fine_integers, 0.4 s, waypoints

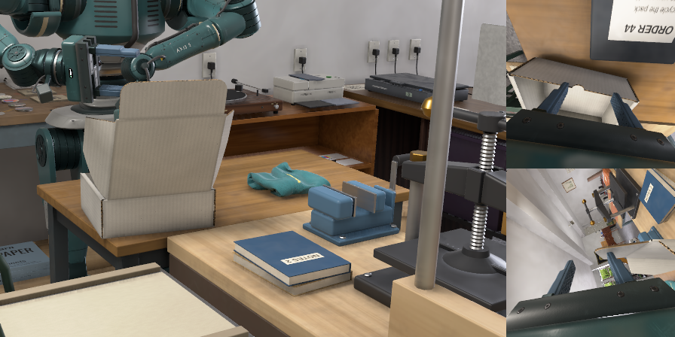R 671 -270 338, 73 68 1, -12 14 -98, 59. L 424 -116 92, 24 -5 -97, 21 98 0, 79. Base. Camera 1926 -918 561, -78 57 -27, 58 81 4
67079,-27040,33775,-13919,7637,-4993,5946,42387,-11643,9167,3034,28806,-401,7854,0,0,0

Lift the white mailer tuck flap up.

67897,-27190,33386,-13855,7811,-5182,5947,42392,-11634,9003,3032,28830,-408,7854,1,-15,-2
